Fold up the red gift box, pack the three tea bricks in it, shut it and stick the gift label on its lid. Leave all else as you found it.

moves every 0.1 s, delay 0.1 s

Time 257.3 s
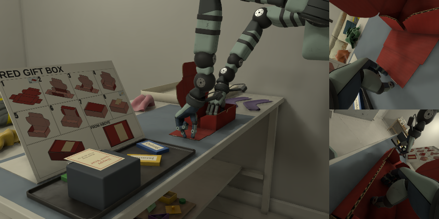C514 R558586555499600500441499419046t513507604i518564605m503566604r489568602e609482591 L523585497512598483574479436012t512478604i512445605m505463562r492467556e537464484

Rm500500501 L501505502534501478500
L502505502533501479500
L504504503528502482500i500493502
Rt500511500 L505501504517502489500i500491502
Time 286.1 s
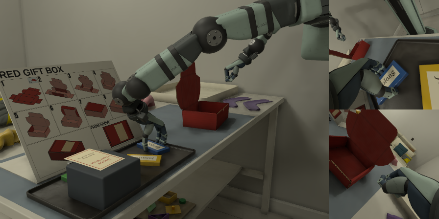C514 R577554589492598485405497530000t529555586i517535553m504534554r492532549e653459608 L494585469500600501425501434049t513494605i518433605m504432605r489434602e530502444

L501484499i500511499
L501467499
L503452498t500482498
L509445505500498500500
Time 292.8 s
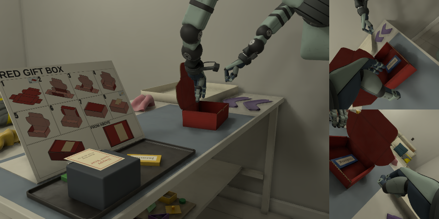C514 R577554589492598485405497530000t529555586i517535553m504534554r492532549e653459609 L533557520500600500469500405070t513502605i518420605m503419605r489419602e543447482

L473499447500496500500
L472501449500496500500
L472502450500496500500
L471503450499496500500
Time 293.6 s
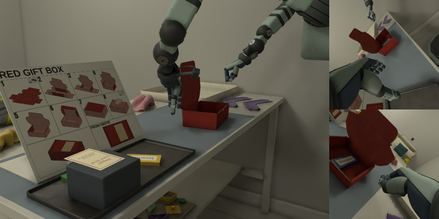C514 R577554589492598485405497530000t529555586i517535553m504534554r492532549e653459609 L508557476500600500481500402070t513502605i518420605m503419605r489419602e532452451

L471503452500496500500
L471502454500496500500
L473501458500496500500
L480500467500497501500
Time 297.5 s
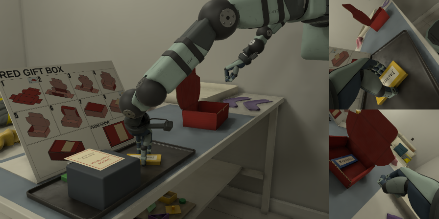C514 R577554589492598485405497530000t529555586i517535553m504534554r492532549e653459609 L488585446499600501492501400050t514494605i518432605m503432605r490433602e532493426

L501499500
L501491501t500481498i499510499m500507499r500503499
L501479501
L501463501500500500500r501503499
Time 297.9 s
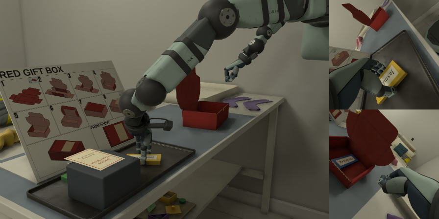C514 R577554589492598485405497530000t529555586i517535553m504534554r492532549e653459608 L488584446500600500492500400047t513492605i518432605m503432605r489433603e532492426

L502451502i500510499
L507445508500501500500
L514448516500503500500
L524464533500505500500
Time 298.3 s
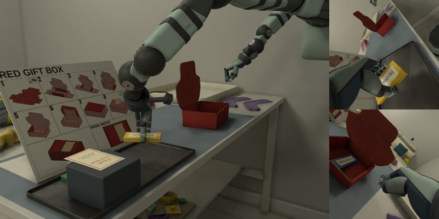C514 R577554589492598485405497530000t529555586i517535553m504534554r492532549e653459609 L489566447499600501491500400047t513492605i517432605m503433605r490433602e530472428

L532481548500507499500e502463538
L537492555499508499500e503472542
L538496555500508500500e504479543
L538498554500508500500
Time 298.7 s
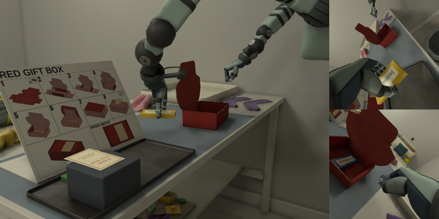C514 R577554589492598485405497530000t529555586i517535553m504534554r492532549e653459608 L499556462500600500484500401047t513492605i517432605m503433605r490433602e532455443

L538499555500508500500
L538500555500508500500
L537500556500508500500
L536499556500507499500
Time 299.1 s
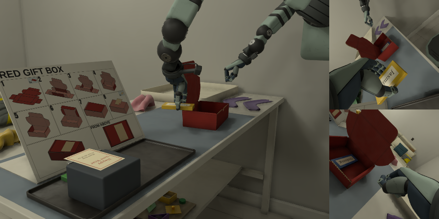C514 R577554589492598485405497530000t529555586i517535553m504534554r492532549e653459608 L516556489499600500471500404047t513492605i517432605m503433605r490433602e535449462

L536499556501507499500
L534501557501506500500
L531504558500504500500t499481497m501506499r500502500
L528507559
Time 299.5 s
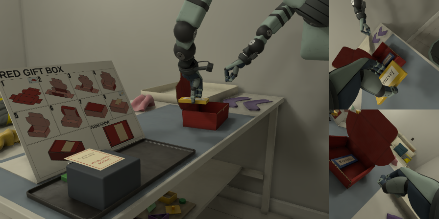C514 R577554589492598485405497530000t529555586i517535553m504534554r492532549e653459609 L531556513500600500461500408047t513492605i517432605m503433605r490433602e541447478

L526508560
L525508559
L522507556
L518509543
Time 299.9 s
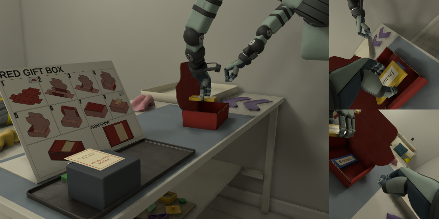C514 R577554589492598485405497530000t529555586i517535553m504534554r492532549e653459608 L542560540500600499460500408047t513492604i518432605m503432605r490433602e548452493

L512511527
L505508511
L501502502
hold
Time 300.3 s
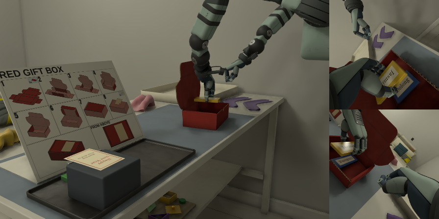C514 R577554589492598485405497530000t529555586i517535553m504534554r492532549e653459608 L548564553500600500460500408047t513492604i518432605m503432605r490433602e552458500

hold
hold
hold
L500500498
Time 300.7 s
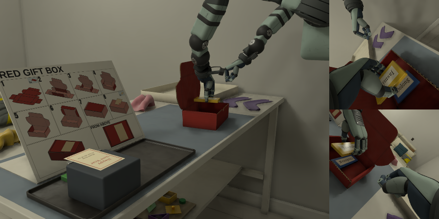C514 R577554589492598485405497530000t529555586i517535553m504534554r492532549e653459608 L548564553500600500460500408047t513492604i518432605m503432605r490433602e552458500

L499500497
hold
hold
hold
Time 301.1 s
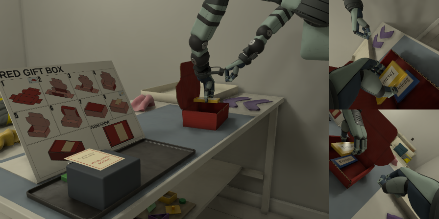C514 R577554589492598485405497530000t529555586i517535553m504534554r492532549e653459608 L547564553500600500460500408047t513492604i518432605m503432605r490433602e551458500

L501508499
L502518499
L502527498
L502531498
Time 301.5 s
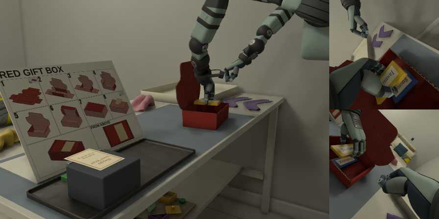C514 R577554589492598485405497530000t529555586i517535553m504534554r492532549e653459608 L548568553500600500460500408047t513492604i518432605m503432605r490433602e551461501

L502527499
L501520499
L501514499
L501510499t500486499i500507500m500504500
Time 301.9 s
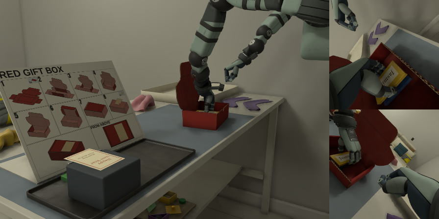C514 R577554589492598485405497530000t529555586i517535553m504534554r492532549e653459608 L548580553500600500460500408047t513492604i518432605m503432605r490433602e549471502

L500505499t500495500i500502500m500502500r500501500
Lt500501500i500499500m500500499r500499500
Lm500499500
Li500499500m500499500r500499500
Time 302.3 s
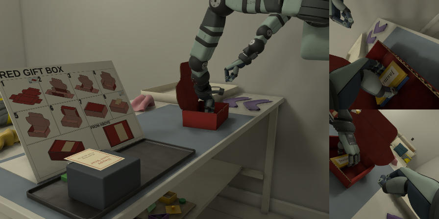C514 R577554589492598485405497530000t529555586i517535553m504534554r492532549e653459608 L548583553500600500460500408049t513493605i518432605m503432605r490432602e549474502

Lt500501500i500499500m500499500r500498500
Lt500503500i500497500m500497500r500497500
Lt500503500r500497500
Lt500502500m500497500r500497500
Lt500503500i500495500m500495500r500494500
Lt500505500i500492500m500492500r500492500
hold
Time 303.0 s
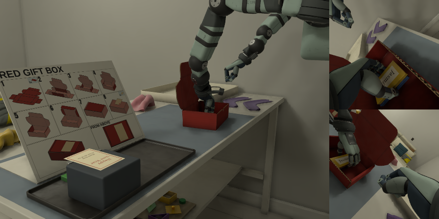C514 R577554589492598485405497530000t529555586i517535553m504534554r492532549e653459608 L548583553500600500460500408058t513497605i518427605m503427605r489427602e549474502

hold
Li500499500
hold
L500498498
R501499501500499500500 L500496498
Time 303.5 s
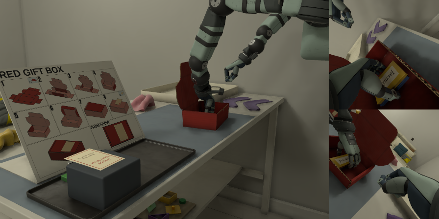C514 R577554589492598485405497530000t529555586i517535553m504534554r492532549e653459608 L548582553500600500460500408069t513502604i518420605m503420605r489420602e549474502

R501499504500498500500 L500491499
R502499507500498500500 L501473499
R503499510500497500500e508505502 L502453497
R503499513500496500500 L499446487
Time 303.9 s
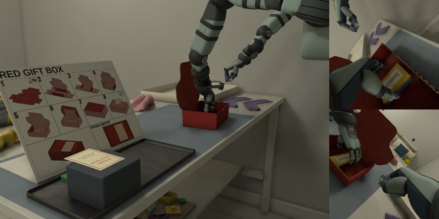C514 R577554591492598484404497528000t529555586i517535553m504534554r492532549e655459609 L548577553500600500460500408069t513502604i518420605m503420605r489420602e550469502

R504499515500495500500 L495451473
R504499518500495500500 L491468456
R503499520501494500500 L489484442
R503499520501494500500 L488492435
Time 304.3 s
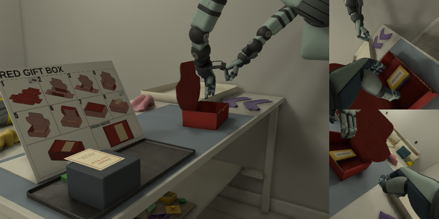C514 R579554599493598483402497521000t529555586i517535553m504534554r492532549e659461609 L546557539500600500460500408069t513502604i518420605m503420605r489420602e551450495

R504499521500494500500 L487494434500499500500
R505499521500494500500 L488494434
R506499519500495500500 L489493434
R505499517500495500500 L489493434
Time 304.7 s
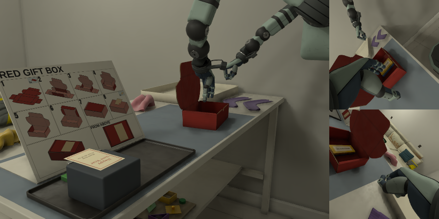C514 R580554609495598483401497511000t529555586i517535553m504534554r492532549e661461610 L540554512500600501461500408069t513502604i518420605m503420605r489420602e545444481

R503499514500496500500 L489493436500499499500
R502499511500497500500 L489494441
R502499508500497500500 L491495448499499500500
R502499506 L494496461
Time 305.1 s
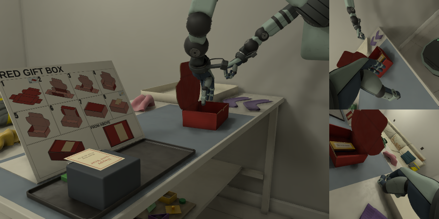C514 R582554615496598483400497506000t529555586i517535553m504534554r492532549e661462610 L536552486500600501462501408069t513502604i518420605m503420605r489420602e540441465

R501500504500499500500 L497497474
R501500502 L499499487
hold
hold
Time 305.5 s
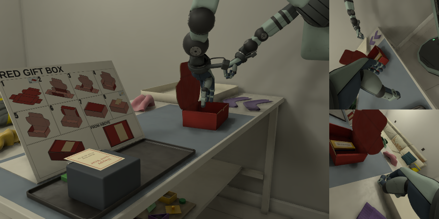C514 R582554616496598483400497504000t529555586i517535553m504534554r492532549e661462610 L534551476500600500462500407069t513502604i518420605m503420605r489420602e539440458

hold
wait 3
R501498499
hold
hold
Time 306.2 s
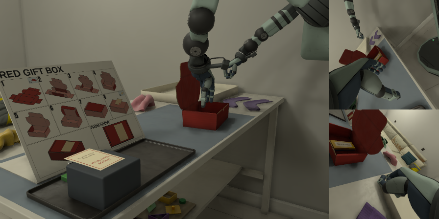C514 R582554617496598483400497504000t529555586i517535553m504534554r492532549e661462610 L534551476500600500462500407069t513502604i518420605m503420605r489420602e539440458

hold
Li500498500
Lt500508499i500490497m500495499r500497499
Lt500519494i500480491m500484495r500489497
Lt499524489i500476487m500477491r500479492
Lt499521487i500480487m500478489r500476489
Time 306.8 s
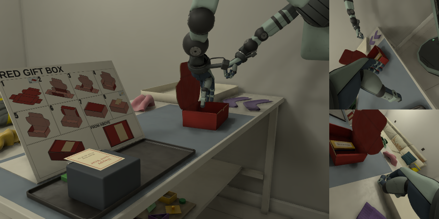C514 R582554616496598483400497504000t529555586i517535553m504534554r492532549e661462610 L534551476500600500462500407081t513510603i518410602m503414604r489417601e539440458

Li500488492m500486492
Lt501505494m500491493r500489493
Lt501502497r500494496
Lm500497498
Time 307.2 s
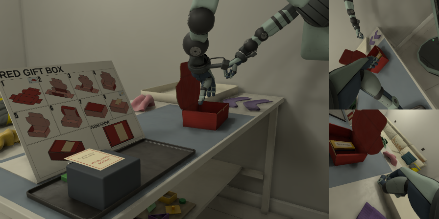C514 R582554616496598483400497504000t529555586i517535553m504534554r492532549e661462610 L534551476500600500462500407081t512530591i518390590m503392593r489393590e539440458

B500503498
B501513493
B503526485
B506539478
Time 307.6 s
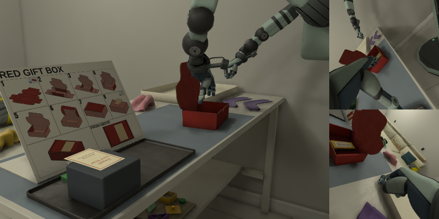C514 R582554616496598482400497505000t529555586i517535553m504534554r492532549e661462608 L533551476500600500462499408081t513531589i518390590m503389591r489389588e538440457

B507549472
B508556468
B508560466
B508560466
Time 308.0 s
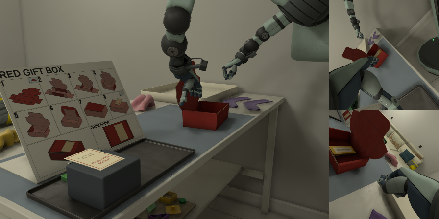C514 R579554605495598483401497513000t529555586i517535553m504534554r492532549e657462592 L519551470500600500454500411081t513531589i518390590m503389591r489389588e522441451

B508555468
B507547473
B505537479
B503525486
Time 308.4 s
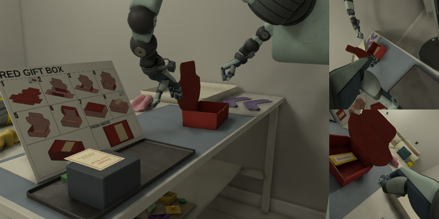C514 R574553594493598484402497521000t529555586i517535553m504534554r492532549e651462573 L503551464500600500447500415081t513531589i518390590m503389591r489389588e503440446

B501511493
hold
hold
hold
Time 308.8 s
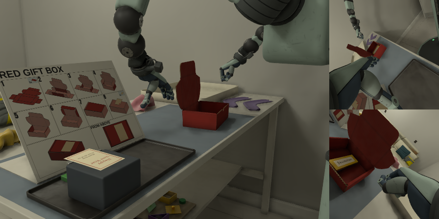C514 R572554590493598484403497525000t529555586i517535553m504534554r492532549e649462568 L497551463500600500444500417081t513531589i518390590m503389591r489389588e498440445

hold
hold
hold
hold
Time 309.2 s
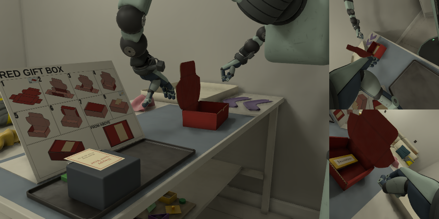C514 R573554591493598484403497525000t529555586i517535553m504534554r492532549e649462568 L498551464500600500444500417081t513531589i518390590m503389591r489389588e498440445

hold
hold
L492501491500500499500t500499501i500502502m500502501r500502501
L480502482499500498500t500496504i500506504m500505504r500505504
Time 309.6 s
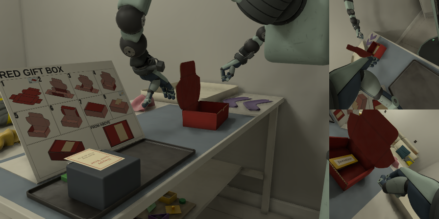C514 R573554591493598484403497525000t529555586i517535553m504534554r492532549e649462568 L497551463500600500444500417081t513531589i518390590m503389591r489389588e498440445

L468504472498500497500i500506504r500505504
L460505466498501497500t500496503i500504503m500504504r500504503
L456505462498501496500t500498502
L455504461497500496500t500500499m500501500
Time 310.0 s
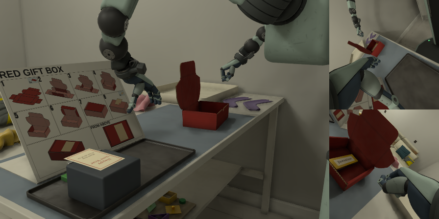C514 R573554591493598484403497525000t529555586i517535553m504534554r492532549e649462568 L485553453504600498443500418081t513527593i518396594m503394595r489394592e493445436

L455504460497500496500t500502498m500501500
L455505462497501496500t500499500
L456506464497501497500t500497502i500503501m500502501
L458506466497500497500t500492505i500506503m500504502
